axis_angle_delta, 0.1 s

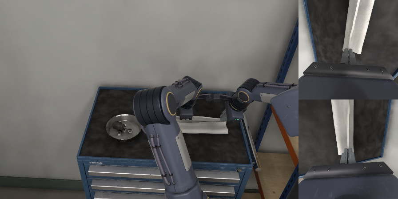R 512 39 81, 35 20 -91, 93 6 37, 2. L 517 207 78, 37 2 -93, -93 -6 -37, 3. Camera -370 301 891, 77 4 -64, 6 -100 1

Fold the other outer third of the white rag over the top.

right position: -2.4 0.0 -1.9; rotation: 0.02 -0.99 0.10 5.0; gripper: 0.0
left position: -2.2 0.0 -1.7; rotation: 0.12 -0.99 0.00 5.1; gripper: 0.0
